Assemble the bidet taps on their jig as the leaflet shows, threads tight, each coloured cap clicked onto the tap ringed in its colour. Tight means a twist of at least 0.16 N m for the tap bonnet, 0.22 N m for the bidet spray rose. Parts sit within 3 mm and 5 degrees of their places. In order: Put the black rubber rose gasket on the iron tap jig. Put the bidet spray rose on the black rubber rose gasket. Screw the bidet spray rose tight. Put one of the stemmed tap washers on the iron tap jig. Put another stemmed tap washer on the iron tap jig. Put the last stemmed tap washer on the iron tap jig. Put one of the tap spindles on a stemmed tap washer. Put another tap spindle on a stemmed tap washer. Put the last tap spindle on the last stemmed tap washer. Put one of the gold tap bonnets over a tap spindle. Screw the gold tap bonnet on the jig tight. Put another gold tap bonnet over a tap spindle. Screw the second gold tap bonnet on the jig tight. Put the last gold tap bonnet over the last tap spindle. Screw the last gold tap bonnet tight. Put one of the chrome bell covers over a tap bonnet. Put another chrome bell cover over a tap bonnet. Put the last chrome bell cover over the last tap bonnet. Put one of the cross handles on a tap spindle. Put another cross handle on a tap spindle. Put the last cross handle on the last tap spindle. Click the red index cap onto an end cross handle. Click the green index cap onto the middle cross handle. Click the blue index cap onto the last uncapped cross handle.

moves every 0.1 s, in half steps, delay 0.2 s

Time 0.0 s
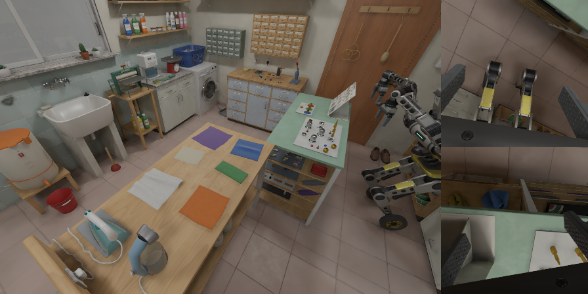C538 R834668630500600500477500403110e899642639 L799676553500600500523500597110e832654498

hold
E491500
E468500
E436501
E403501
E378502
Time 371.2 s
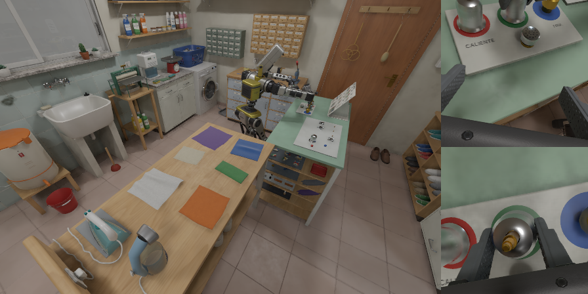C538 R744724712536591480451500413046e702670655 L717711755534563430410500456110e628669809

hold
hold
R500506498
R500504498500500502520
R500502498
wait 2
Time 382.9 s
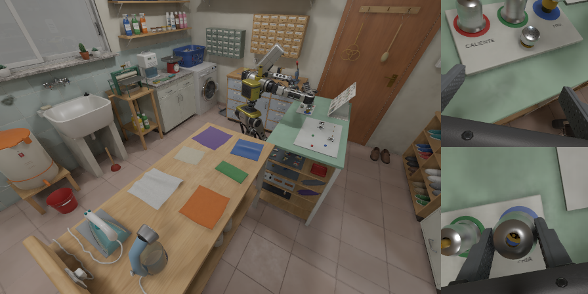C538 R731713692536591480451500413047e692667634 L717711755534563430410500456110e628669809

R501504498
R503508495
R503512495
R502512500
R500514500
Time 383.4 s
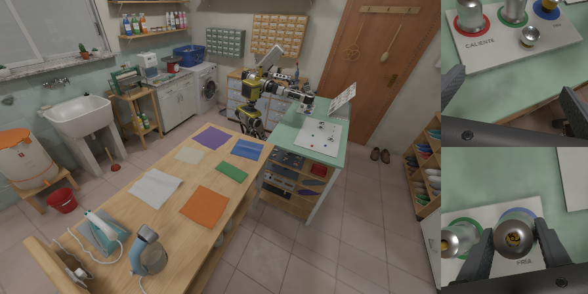C538 R732715691535591480451500413047e692667633 L717711755534563430410500456110e628669809

R500514500
R500512498
R500508500
R500504500
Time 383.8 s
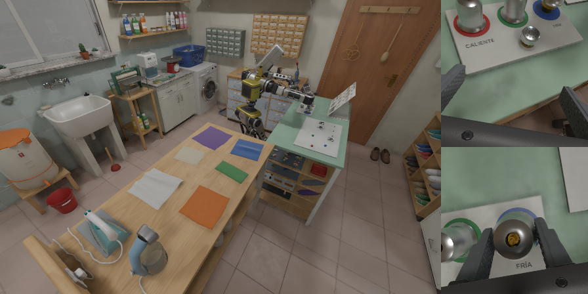C538 R732718691536591480451500413047e692668633 L717711755534563430410500456110e628669809

hold
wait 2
R500502500
R500504502
R500506502
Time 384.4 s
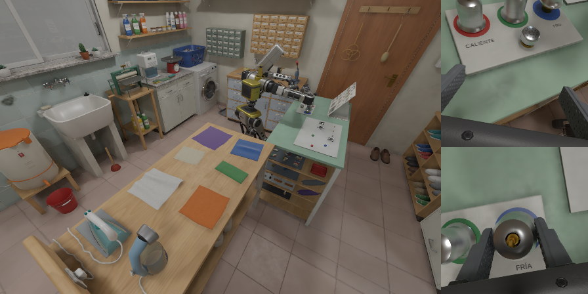C538 R732718691536591480452500413047e692668633 L717711755534563430410500456110e628669809

R500506502
R500506500
R500506498
R500504498
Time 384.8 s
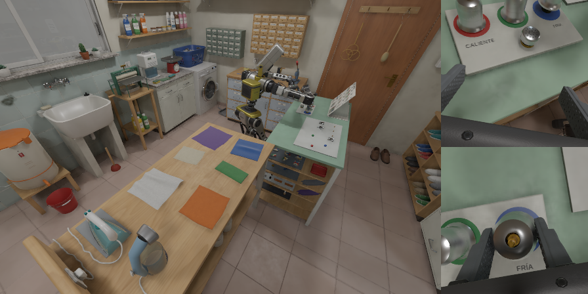C538 R732720692536591480452500413047e692669633 L717711755534563430410500456110e628669809

R500504500
hold
hold
hold
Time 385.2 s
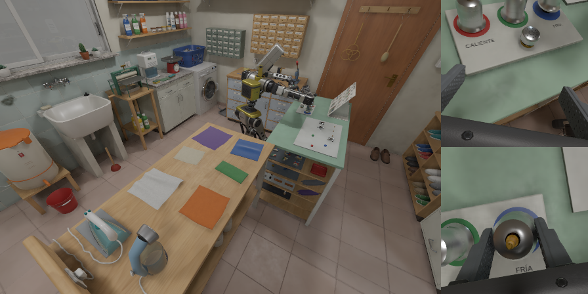C538 R732721692536591480452500413047e692669633 L717711755534563430410500456110e628669809

R500506502500500500504
R500514500
R500516500
R500514500
R498510500
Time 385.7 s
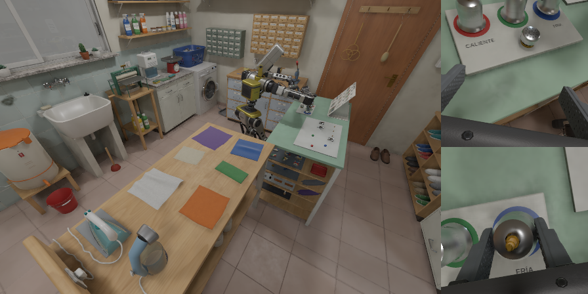C538 R732723692536591480451500413046e692670633 L717711755534563430410500456110e628669809

R498508500
R500508500
R500510500
hold
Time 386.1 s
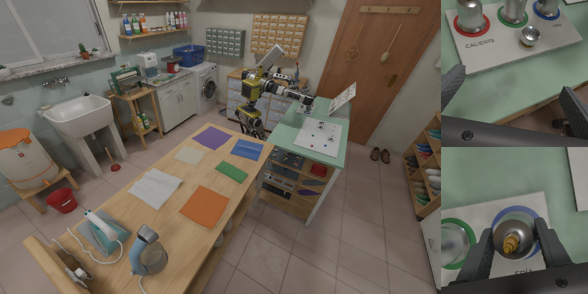C538 R732724692536591480451500413046e692670633 L717711755534563430410500456110e628669809

hold
R500506500
R500502500500500500520
hold
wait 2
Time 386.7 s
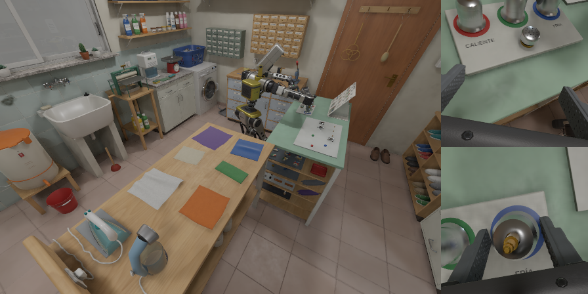C538 R732725692536591480451500413066e692670634 L717711755534563430410500456110e628669809

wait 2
R500488498
R501474498
R500454500
R498436500500500500505e501478498
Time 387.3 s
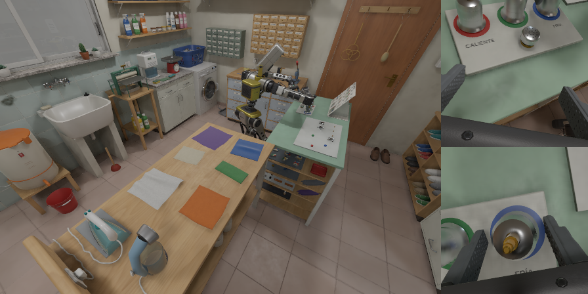C538 R732724692536591480451500413066e692670633 L717711755534563430410500456110e628669809

R499422496e502474500
R501422489498498500500e499478494
R507448469499486502500
R514478447501476504500
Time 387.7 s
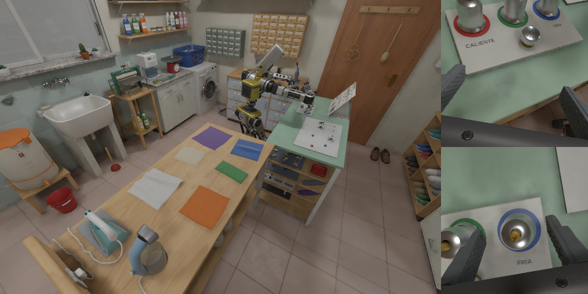C538 R732708691536591480452500412071e692665633 L717711755534563430410500456110e628669809

R518502432501470506500
R520512425501466506500
R522512424501466506500
R524512424501466504505
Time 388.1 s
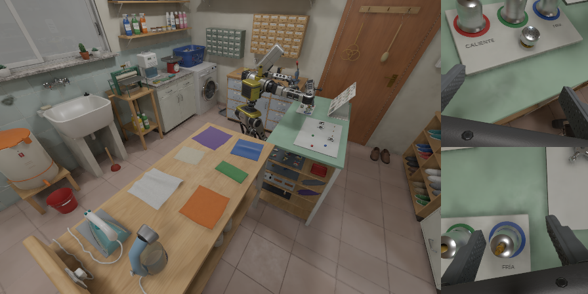C538 R735705679536593487469499405071e681662620 L717711755534563430410500456110e628669809

R524514424501466504500
R524514424500466506500
R523514426500466506500e464498478
R521516429501468504500e471500483
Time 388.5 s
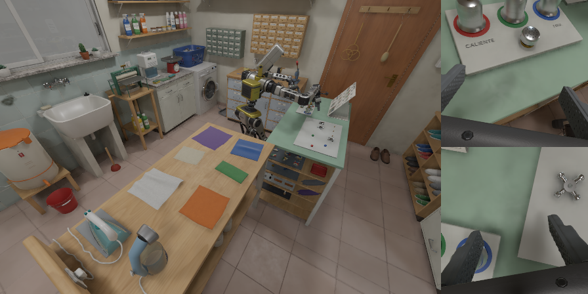C538 R739707664535594496491499400076e672660613 L717711755534563430410500456110e628669809

R520530433501472504500e476500485
R517546442500474502503
R513556453499480502500
R510554465499486502495
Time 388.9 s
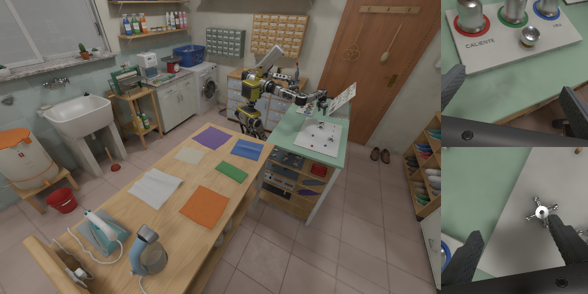C538 R745713647530595505517500401076e665659608 L717711755534563430410500456110e628669809

R507540480500492500500
R505524488500496500500
R503510495
hold
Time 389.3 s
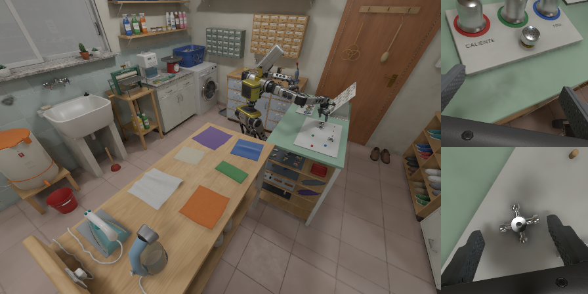C538 R746722641529595508526500403074e665659608 L717711755534563430410500456110e628669809

hold
R500510500500498500503
R502520500500498500496
R502528501500498500500
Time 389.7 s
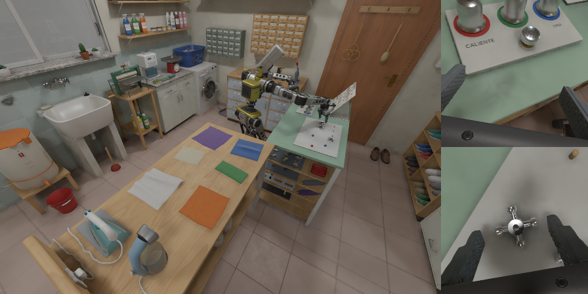C538 R747724640528596508527500404074e665659609 L717711755534563430410500456110e628669809

R502532501500496500500
R502528500
R502520500
R502510501
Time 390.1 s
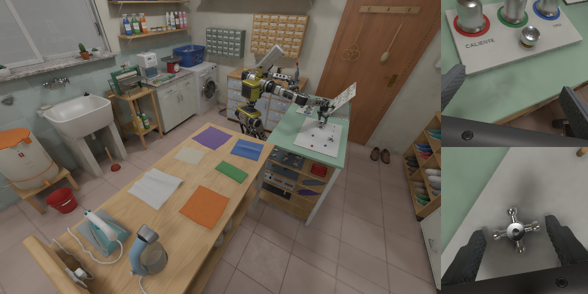C538 R747730640528596509529500404070e667660610 L717711755534563430410500456110e628669809

R500502502500500498503
R500500500
R500500498500500500494
hold
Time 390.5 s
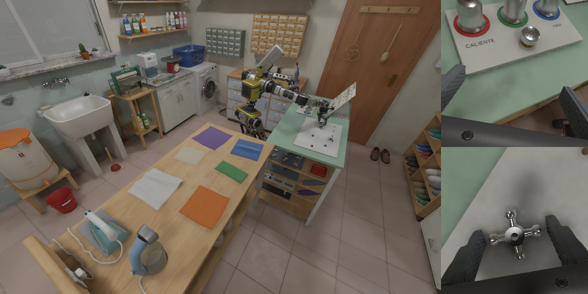C538 R748732640529595509529500404073e667660610 L717711755534563430410500456110e628669809

R500500500500500500494
hold
R500500500500500500494
hold
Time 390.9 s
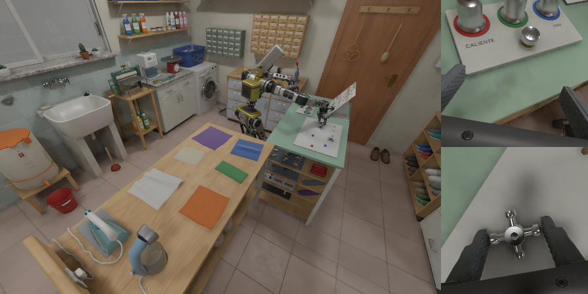C538 R748732640529595509529500404061e667660610 L717711755534563430410500456110e628669809

R500500500500500500494
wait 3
R500490502
R501474504
R499454504
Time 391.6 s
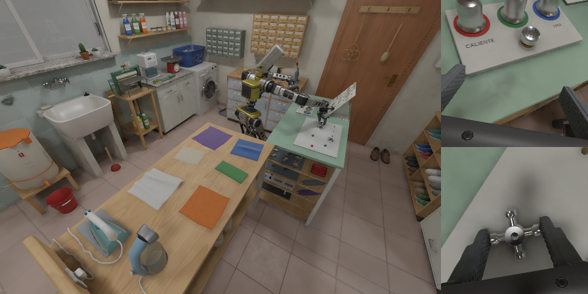C538 R748731640528595509529500404058e667660610 L717711755534563430410500456110e628669809

R496440509
R496436526500508500500
R495440547500516500500
R494450567500522500500
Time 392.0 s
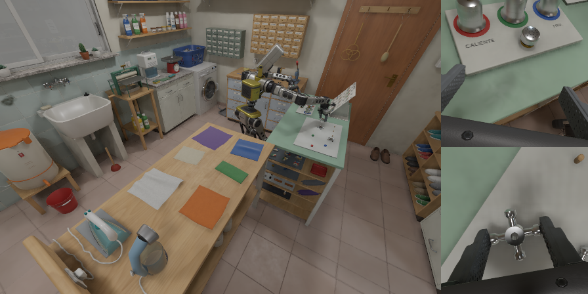C538 R747720643529595508527500404058e666659609 L717711755534563430410500456110e628669809

R494460576500526502500
R495466580500528502500
R498468581500530500500
R496466581500530500500
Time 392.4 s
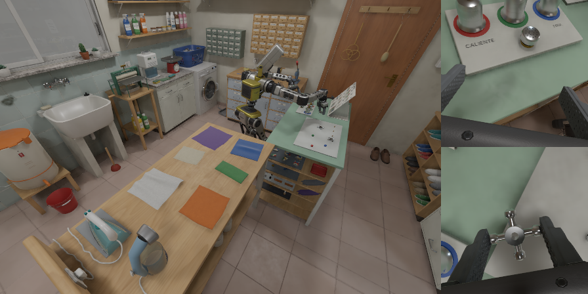C538 R746711657529596503511500401058e670660612 L717711755534563430410500456110e628669809

R494466582500530500500
R494466582500530500500e554502552 Le502500500
R494468582500528500500
R502474584500526500500
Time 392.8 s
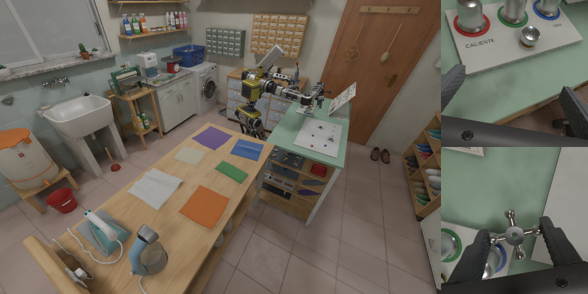C538 R745704675529596496488500401058e682663620 L717711755534563430410500456110e628669809

R511486586500522500500
R519494584500518500500
R521498583500516500500
R523500583500514500500
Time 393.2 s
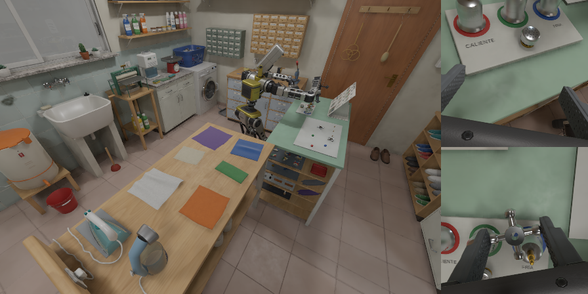C538 R747699695528596490469500405058e696663640 L717711755534563430410500456110e628669809

R525500582501514498500
R523500583501514498500
R521500583500514500500
R518500580500514500500
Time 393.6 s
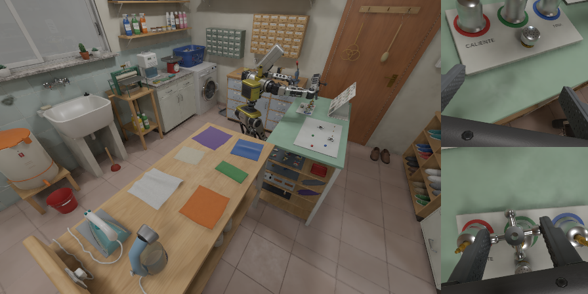C538 R752699714527596488458500409058e703663659 L717711755534563430410500456110e628669809

R516500574500514498500
R513504559501510498500
R509510543501506498500
R506518523500504500500
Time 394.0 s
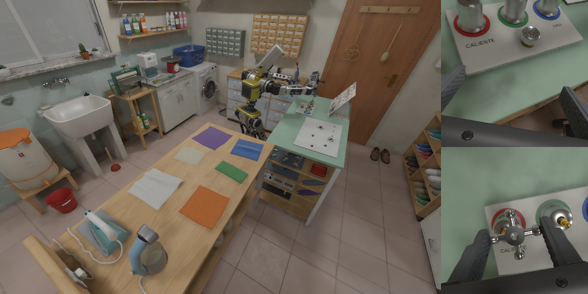C538 R755699729525596485450500414058e705662677 L717711755534563430410500456110e628669809

R502526510
R500526502
R500520498
R500510498
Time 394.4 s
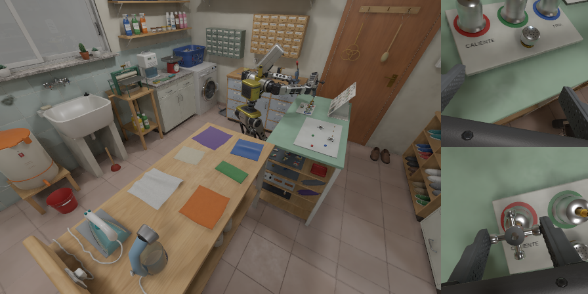C538 R756704733525596484448499415058e705664681 L717711755534563430410500456110e628669809

hold
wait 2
R500502500
R498504500
R498506500
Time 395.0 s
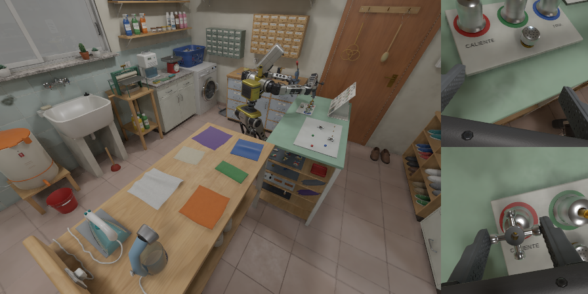C538 R756706733525596484448500415058e705664681 L717711755534563430410500456110e628669809

R500506500
R500508500
R500508500
hold
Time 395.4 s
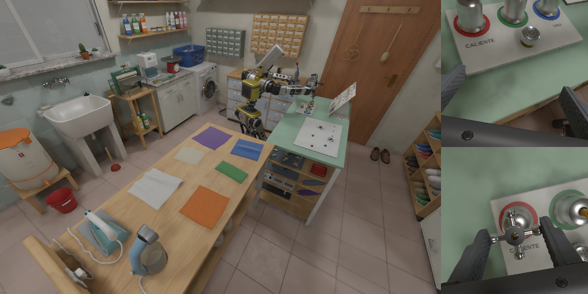C538 R756707733525596484448499415058e705665680 L717711755534563430410500456110e628669809

hold
hold
R500500502
R500502502
hold
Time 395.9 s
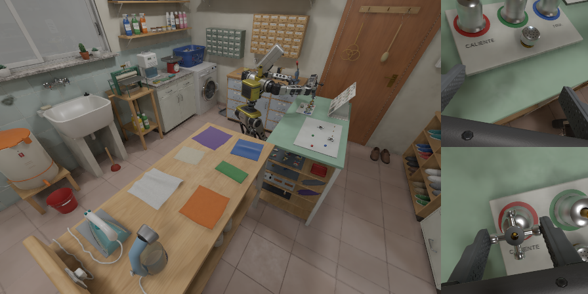C538 R756708733525596484448500415058e705665680 L717711755534563430410500456110e628669809

R500502500
R500504500
R500504500
R500504500
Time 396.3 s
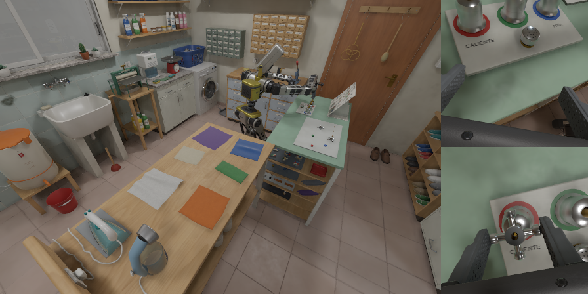C538 R756709733525596484448500415058e705666681 L717711755534563430410500456110e628669809

hold
R498502500
hold
hold
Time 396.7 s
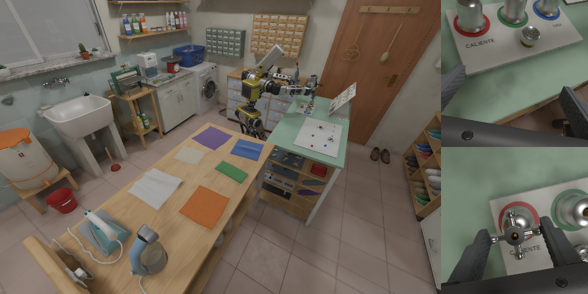C538 R756709733525596484448500415058e704666681 L717711755534563430410500456110e628669809

hold
R500504498
R500508498
R500510500
R500508500
